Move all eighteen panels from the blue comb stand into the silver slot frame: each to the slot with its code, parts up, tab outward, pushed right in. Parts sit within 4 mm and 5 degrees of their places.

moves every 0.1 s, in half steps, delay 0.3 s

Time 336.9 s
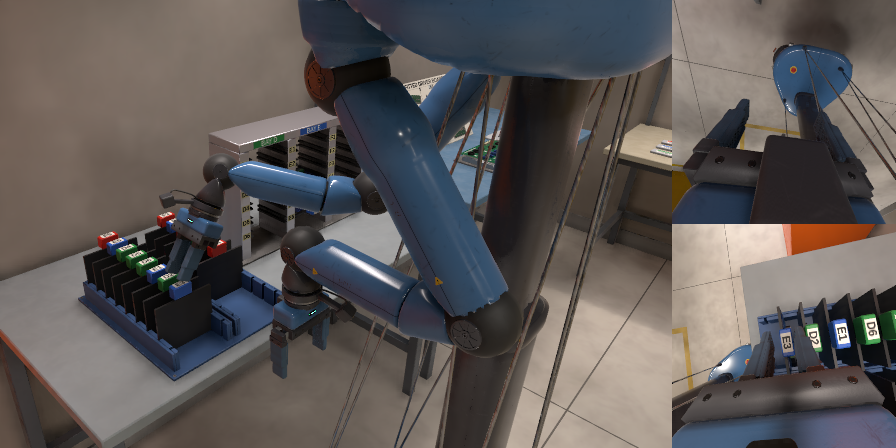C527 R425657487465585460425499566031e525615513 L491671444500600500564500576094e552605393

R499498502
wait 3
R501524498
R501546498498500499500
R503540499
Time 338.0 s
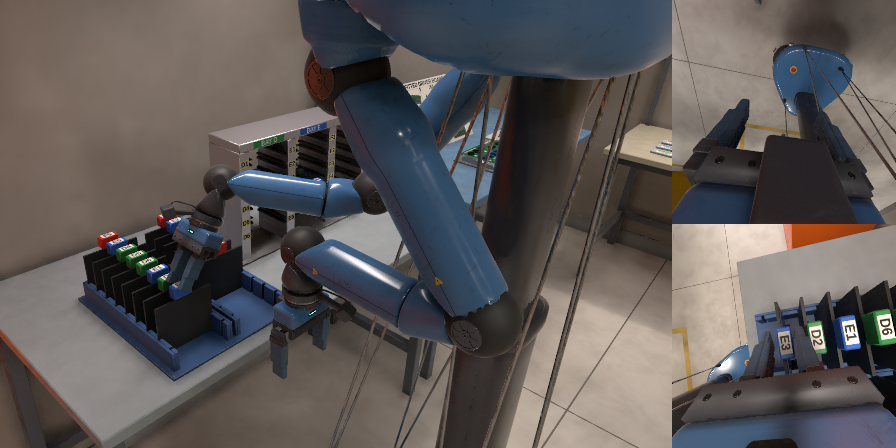C527 R425663487465585460424500566031e525615514 L491671444500600500564500576094e552605393

hold
hold
hold
hold
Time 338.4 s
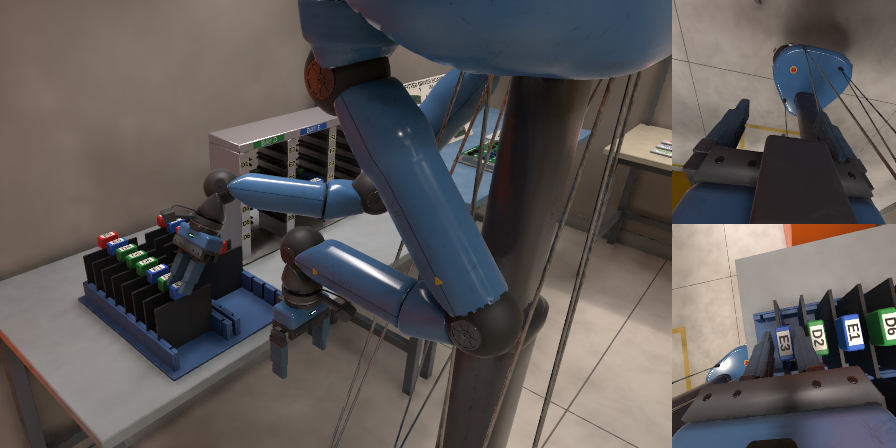C527 R424665487465585460424500566031e525615514 L491671444500600500564500576094e552605393

hold
R500472500
R500442500
R500418500
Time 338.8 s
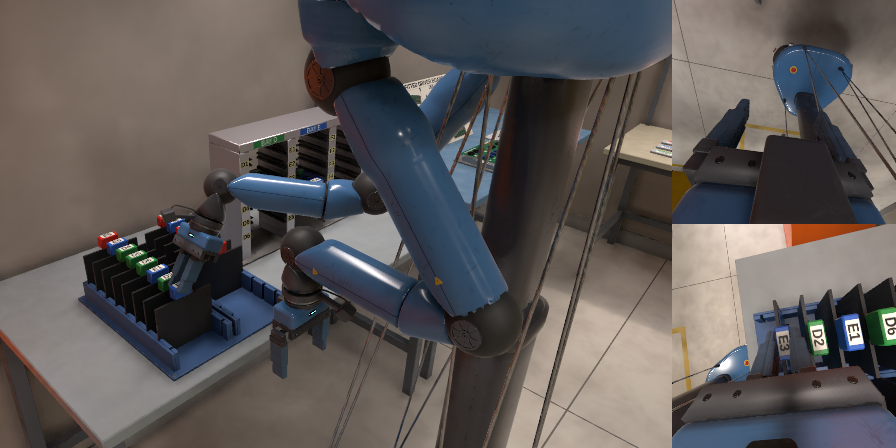C527 R425665487465585460424500566020e525615514 L491671444500600500564500576094e552605393

R506408502
R529424515507494505500
R556450529516490508500
R574466544519490511500
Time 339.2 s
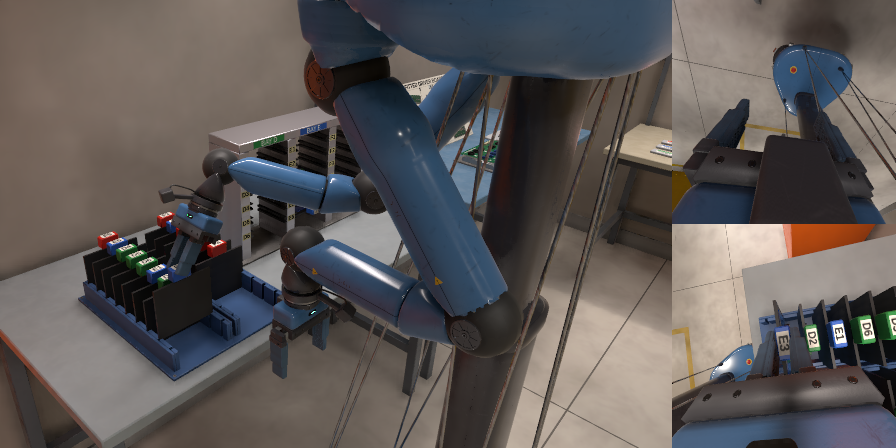C527 R425652487465585460425500566020e525615514 L491671444500600500564500576094e552605393

R581472553518490515500
R583480560517492517500
R579486565519494518500
R576488566518496519500
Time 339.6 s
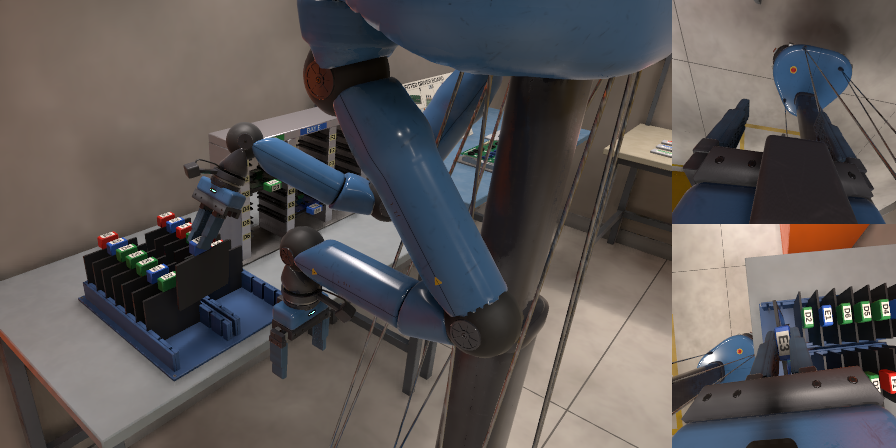C527 R437641495461586468421487560020e532619515 L491671444500600500564500576094e552605393

R575490570516498521500
R574488571516496521500
R573486573516494521500
R571484575517494523500
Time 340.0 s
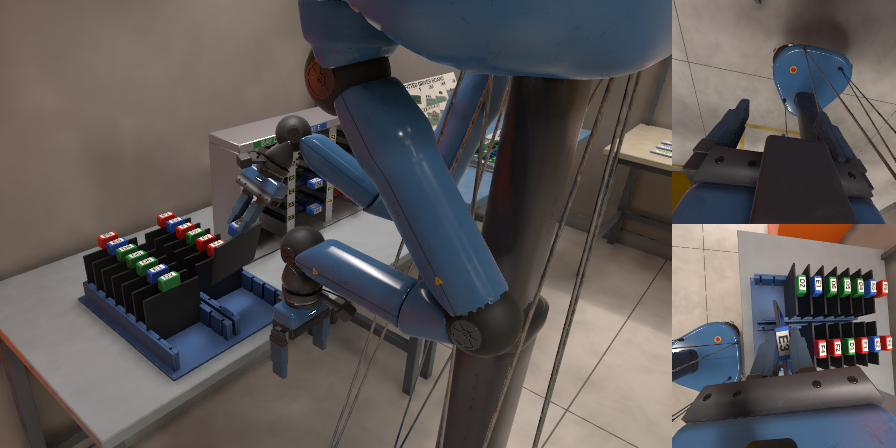C527 R454637509449583477422468554020e551627517 L491671444500600500564500576094e552605393

R568482578517494523500
R563482580517492523500
R557484582515490523500
R552486585515490524500
